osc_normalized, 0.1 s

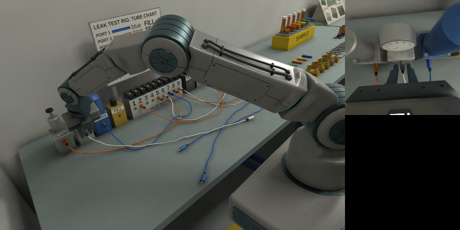R 710 353 908, 42 -2 -91, -4 -100 0, 23. Base. Camera -41 506 1353, 68 -51 -52, -65 -75 -12

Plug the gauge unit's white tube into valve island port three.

[-0.078, -0.063, 0.042, 0.000, 0.000, -0.069, 0.59, 0.000, 0.000, 0.000]
